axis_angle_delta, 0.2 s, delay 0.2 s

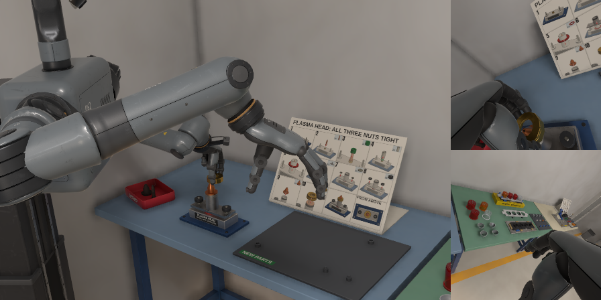R 542 -269 439, 0 0 -100, 100 0 0, 96, tips 17 -13 122, 29 106 123, 6 107 125, -18 107 121. L 321 412 164, 1 -1 -100, -13 -99 0, 43, tips 17 -15 124, 26 -75 125, 6 -75 125, -13 -42 57. Camera 549 -1168 853, -11 93 -35, 99 10 -7

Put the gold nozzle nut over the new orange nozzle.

right position: 0.0 0.0 0.0
left position: -1.8 1.7 -2.6; rotation: 0.19 0.05 0.98 2.6; gripper: 2.9; thumb: 0.2 -2.0 -0.3; index: -0.1 1.0 -0.1; middle: 0.0 1.1 -0.3; ring: 0.0 0.1 0.0
